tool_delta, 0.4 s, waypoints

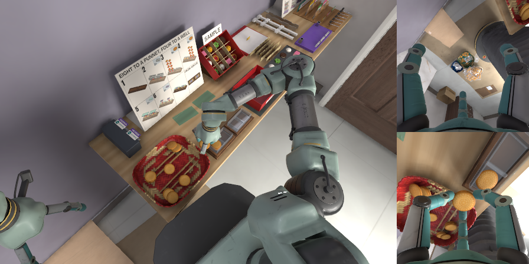R 62 801 444, -6 100 6, 76 8 -65, 41, tips 0 -27 146, 27 15 146, -24 14 146. L -328 579 80, 0 100 0, 77 0 63, 142, tips 0 82 147, 71 -41 147, -71 -41 147. Base. Camera 873, 4 85 53, 100 -5 0

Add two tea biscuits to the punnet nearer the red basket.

R572518499493500501486t500504499i494496498m505497498 L500500500500500500500 B500500500
